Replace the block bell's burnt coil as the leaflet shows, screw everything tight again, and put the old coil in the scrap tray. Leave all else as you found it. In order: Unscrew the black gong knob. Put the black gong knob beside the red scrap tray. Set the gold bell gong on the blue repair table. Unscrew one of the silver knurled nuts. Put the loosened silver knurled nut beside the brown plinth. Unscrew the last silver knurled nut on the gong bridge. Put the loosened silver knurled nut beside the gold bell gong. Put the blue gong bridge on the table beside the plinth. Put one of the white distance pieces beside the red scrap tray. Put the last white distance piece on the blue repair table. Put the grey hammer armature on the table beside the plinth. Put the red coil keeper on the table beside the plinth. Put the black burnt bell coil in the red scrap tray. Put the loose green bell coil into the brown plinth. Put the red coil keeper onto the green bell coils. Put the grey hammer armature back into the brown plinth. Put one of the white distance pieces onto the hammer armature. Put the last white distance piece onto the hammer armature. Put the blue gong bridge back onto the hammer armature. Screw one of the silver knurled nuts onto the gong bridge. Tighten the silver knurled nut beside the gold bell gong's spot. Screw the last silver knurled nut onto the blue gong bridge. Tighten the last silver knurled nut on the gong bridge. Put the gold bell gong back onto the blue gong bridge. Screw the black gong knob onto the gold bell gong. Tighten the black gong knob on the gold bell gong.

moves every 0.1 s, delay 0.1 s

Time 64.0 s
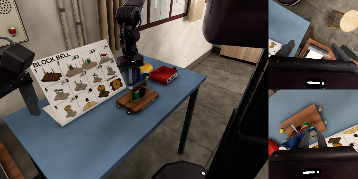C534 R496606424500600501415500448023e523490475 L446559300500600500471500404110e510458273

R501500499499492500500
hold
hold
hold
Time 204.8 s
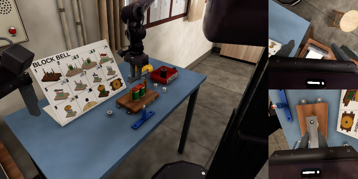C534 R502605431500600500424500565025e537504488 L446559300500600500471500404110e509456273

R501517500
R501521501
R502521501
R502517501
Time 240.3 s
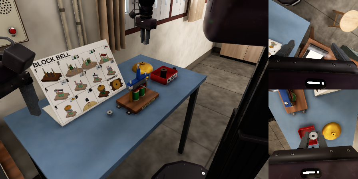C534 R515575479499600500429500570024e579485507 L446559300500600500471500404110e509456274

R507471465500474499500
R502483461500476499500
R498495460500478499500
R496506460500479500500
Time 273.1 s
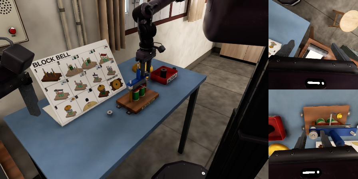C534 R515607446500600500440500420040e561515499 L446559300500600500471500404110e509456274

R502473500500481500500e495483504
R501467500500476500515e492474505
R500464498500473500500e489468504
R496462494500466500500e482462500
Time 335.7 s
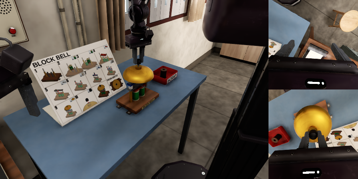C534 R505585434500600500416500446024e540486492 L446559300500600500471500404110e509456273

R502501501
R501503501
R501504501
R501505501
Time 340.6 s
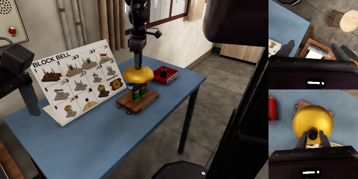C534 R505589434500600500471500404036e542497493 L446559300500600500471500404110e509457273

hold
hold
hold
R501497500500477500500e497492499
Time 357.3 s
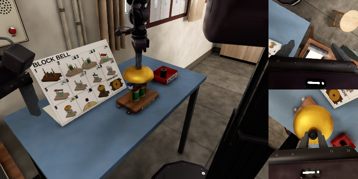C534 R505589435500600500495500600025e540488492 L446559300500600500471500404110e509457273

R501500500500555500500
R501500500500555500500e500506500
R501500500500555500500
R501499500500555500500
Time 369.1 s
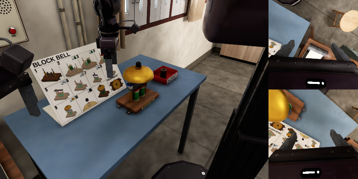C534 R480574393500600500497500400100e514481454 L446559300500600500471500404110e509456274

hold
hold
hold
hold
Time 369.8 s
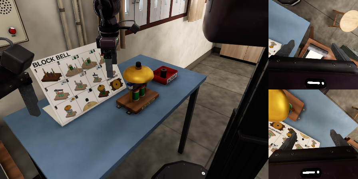C534 R480574393500600500497500400100e514481454 L446559300500600500471500404110e509456274

done
